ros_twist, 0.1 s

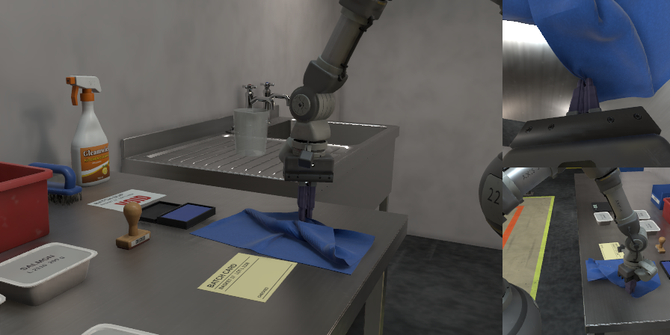R 473 -204 13, 2 -1 -100, 95 -30 2, 3. Camera 904 722 340, -31 -92 -22, -95 32 1

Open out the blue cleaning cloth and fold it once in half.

twist: {linear: {x: 0.131, y: 0.032, z: 0.160}, angular: {x: 0.07, y: 0.06, z: 0.61}}
gripper: {position: 0.001}
